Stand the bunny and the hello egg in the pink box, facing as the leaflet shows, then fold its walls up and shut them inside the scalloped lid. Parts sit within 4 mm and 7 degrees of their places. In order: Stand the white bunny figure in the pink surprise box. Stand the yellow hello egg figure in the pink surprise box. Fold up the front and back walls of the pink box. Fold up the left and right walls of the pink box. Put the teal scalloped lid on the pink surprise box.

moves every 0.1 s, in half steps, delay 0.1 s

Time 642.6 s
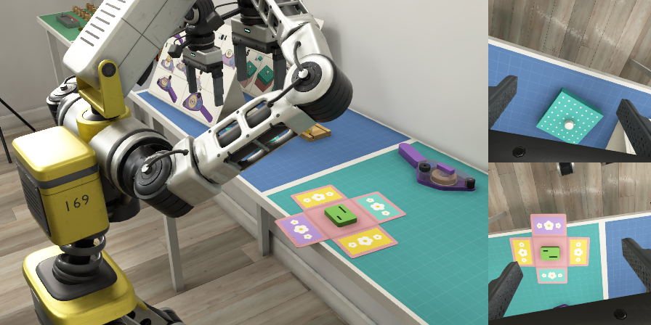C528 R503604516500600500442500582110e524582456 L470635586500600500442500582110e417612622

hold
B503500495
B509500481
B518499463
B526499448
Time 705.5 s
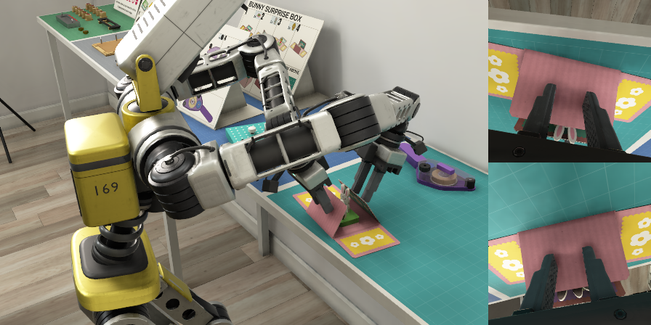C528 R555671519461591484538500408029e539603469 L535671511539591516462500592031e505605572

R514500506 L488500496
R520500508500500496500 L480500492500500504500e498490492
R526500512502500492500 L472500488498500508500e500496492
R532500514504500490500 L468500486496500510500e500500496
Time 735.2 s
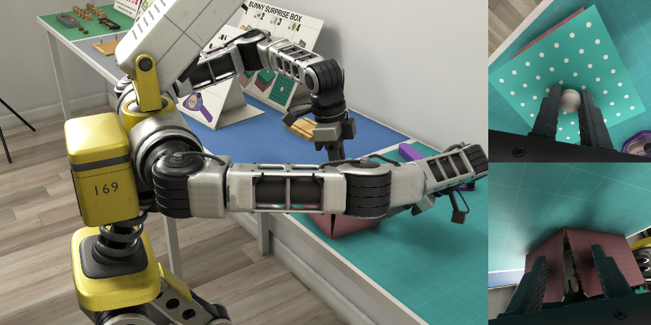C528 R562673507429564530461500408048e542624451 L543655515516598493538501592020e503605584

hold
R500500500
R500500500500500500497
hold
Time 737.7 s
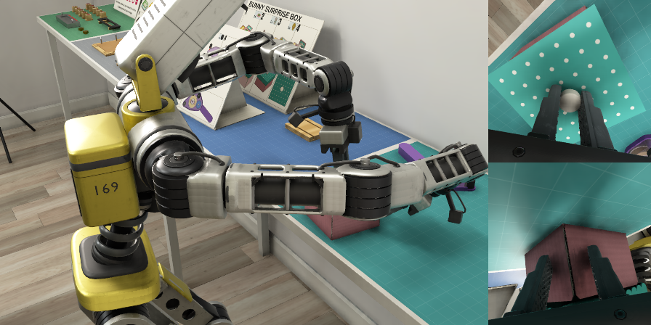C528 R560673507429564530461500408040e542624449 L544656514509599495538501593020e504607579

L500506500504500506500
L502506500504500508500
L502504498504500508500
L502504498502500506500
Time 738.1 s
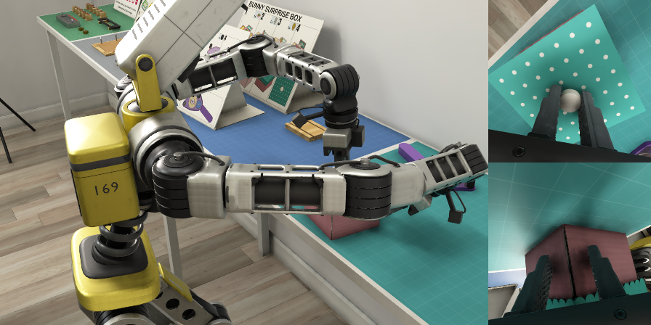C528 R560673507429564530461500408040e542624449 L545658514505600498538501593020e505607577

L502504498502500506500
L500504500502500504500
L500502500
hold
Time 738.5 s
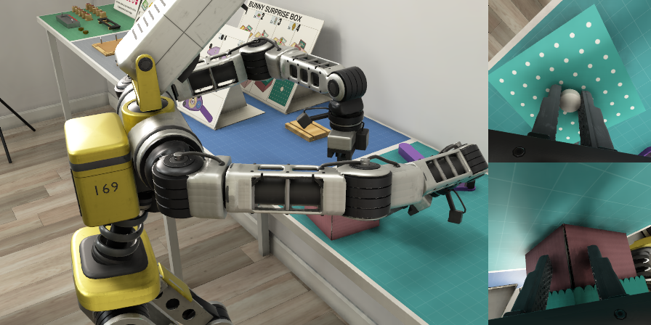C528 R560673507429564530461500408040e542624449 L545658514500600499538501593020e505608574

hold
hold
R502500498 L500502500
R504500498 L500504500
R506500498 L500506500
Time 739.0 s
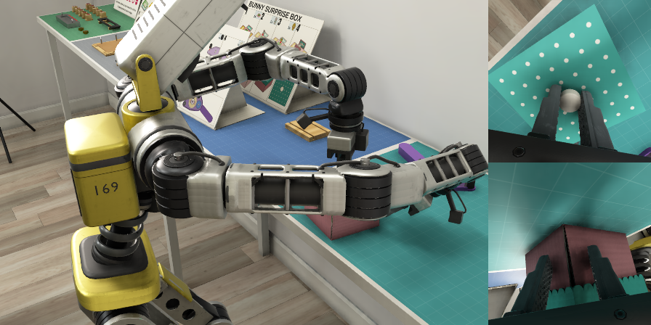C528 R561673507429564530461500408040e542624449 L545659514500600500538500593020e506608574

R508500498 L500506500
R510500496 L500506500
R510500496 L500508500
R510502496 L500508500
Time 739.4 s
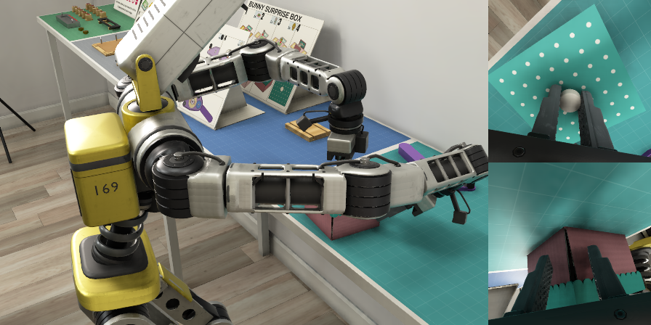C528 R562672506429564530461500408040e542625450 L545660514500600500538500593020e506609574

R510502496 L500506500
R510500494 L500504500
R512500494 L500504500
R512500496
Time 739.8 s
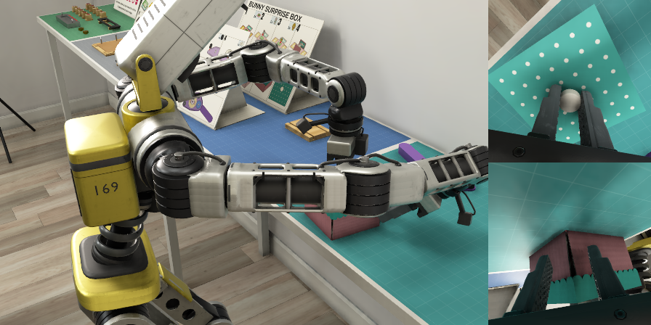C528 R565673505429564530461500408040e542625453 L545661514500600500538500593020e506610574

R510500496 L500502500
R508500496 L500504500
R508500496
hold
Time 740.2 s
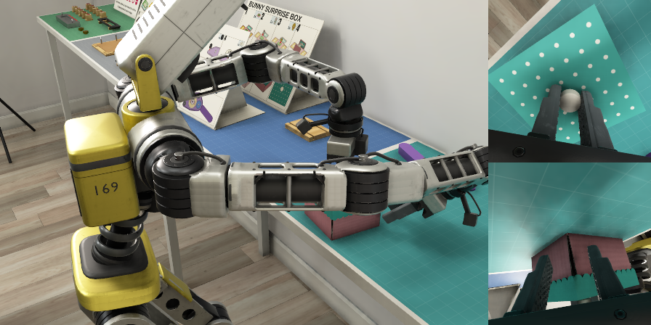C528 R567673504430564530461500408040e542626456 L545662514500600500538500593020e506610574

hold
L500502500
L500498500500500502530
hold
hold
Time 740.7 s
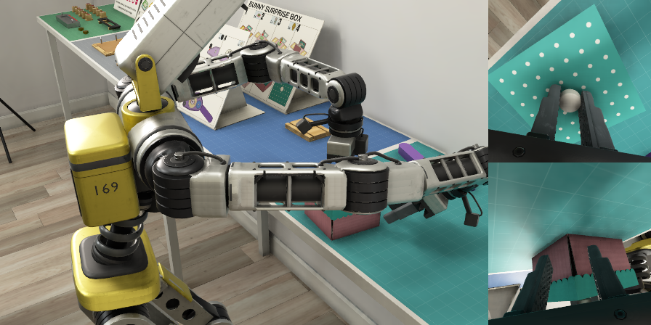C528 R567673504429564530461500408040e542626456 L545661514499600500538500593049e506610574

hold
hold
hold
R504496500498500498503 L502488500
R506490498496500494505 L502474500500500500503
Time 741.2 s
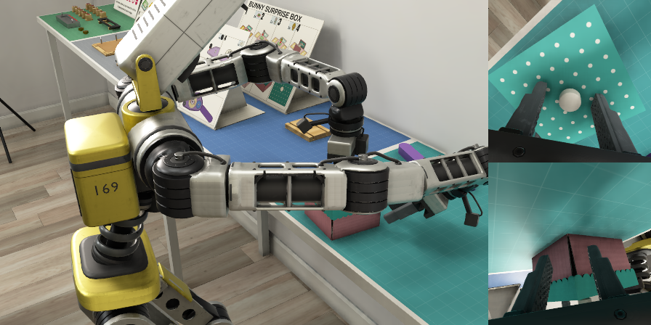C528 R567672504430565530461500408043e542626456 L545660514499600500538500593050e506609574

R508484496496500490500 L500464498
R512482494496500490503 L498458498e494472494
R514482494494500488500 L496454502
R514478496494500486503 L494450506500500500504
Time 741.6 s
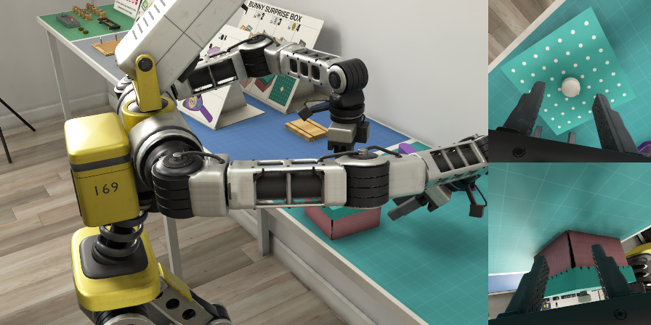C528 R570669503435571528461500408048e542622455 L545652514499600500538500593053e505604573

R514476494494500486500 L486448516
R516476492494500486504 L478448524500500500503
R516476494494500484500 L474458530
R518474494492500484504 L470468532
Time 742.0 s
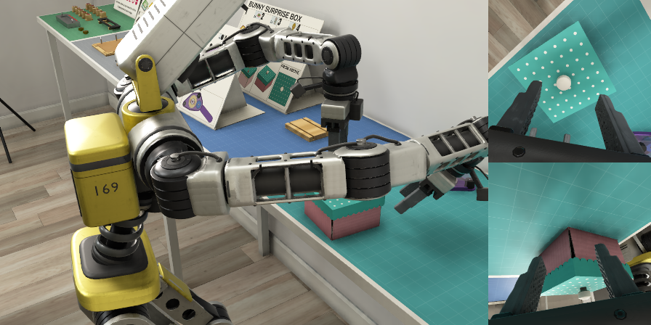C528 R573663502444579524461500408055e542616453 L540641518500600500538500593060e502599578

R518472494492500484500 L466476536
R516472494494498484503 L464478540500500500505
R516474492494500484500 L460482540e480486548
R518474494494500484504 L458484540e478486548
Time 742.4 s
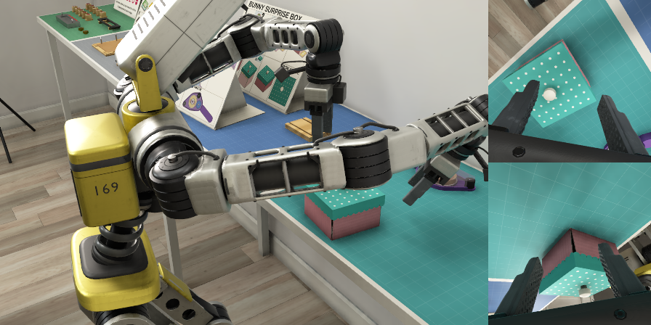C528 R577657500453586520461500408062e541611452 L532636526500600499538500593065e499597588

R518476494492500484500 L460488542
R516476494494500486500 L462490540500500502504
R514478494494500488500 L462494538
R512482494496500490504 L464496536
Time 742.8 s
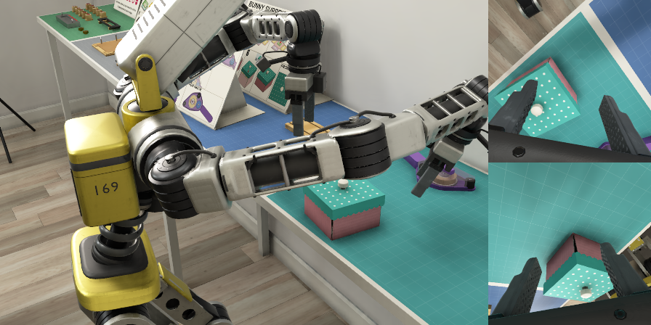C528 R581652499463592516461500408066e540606452 L524634535500600499538501593069e494596598

R510486498496500490500 L470498532
R508488496496500492500 L474498526
L484498516
hold
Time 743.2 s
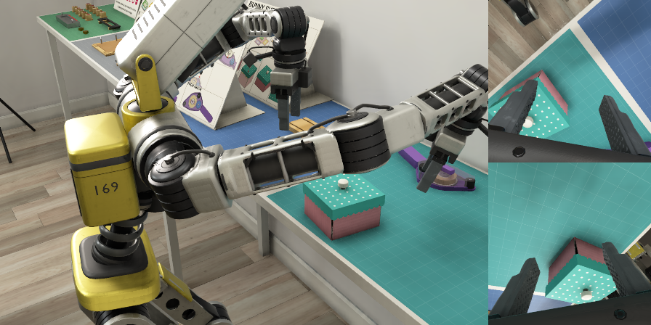C528 R582650498468594513461500408070e539604452 L518633540500600499538501593069e490597605

hold
hold
hold
hold
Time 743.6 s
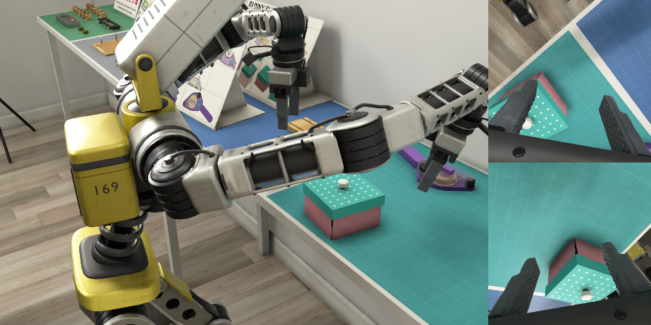C528 R582650498468594513461500408070e539604452 L518633540499600499538501593069e490597605

hold
hold
hold
hold
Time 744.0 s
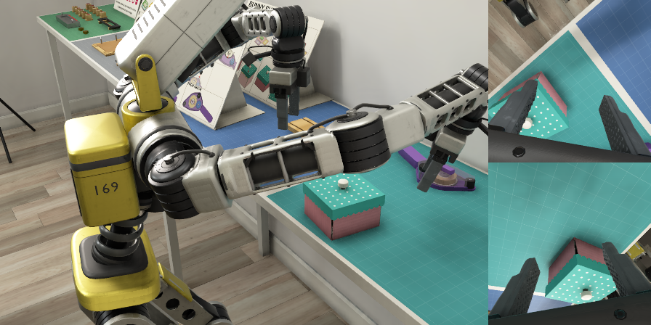C528 R582650498468594514461500408070e539604452 L518633540499600500538501593069e490597604

hold
hold
hold
hold
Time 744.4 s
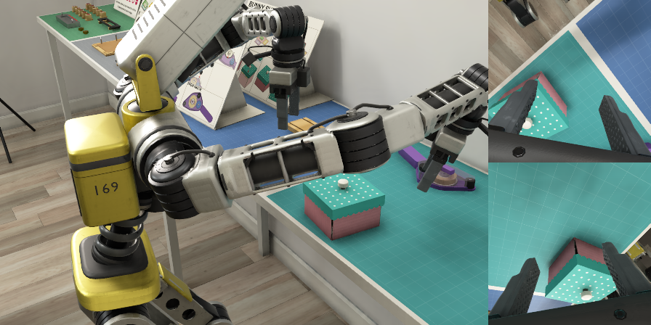C528 R582650498468594514461500408070e539604452 L518633540499600500538501593069e490597604

done
